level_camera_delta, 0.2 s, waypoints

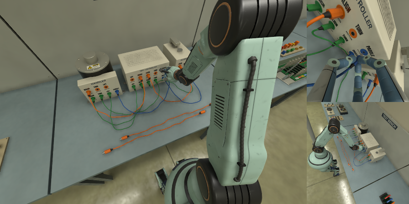R 90 544 608, -31 61 73, 68 -39 62, 8, tips 0 -13 147, 7 4 144, -13 8 147. Base. Head -22 55. Camera 669, 0 82 57, 100 0 0

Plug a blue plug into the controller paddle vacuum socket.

R500499506495498498492t500503499i500500500m504495498
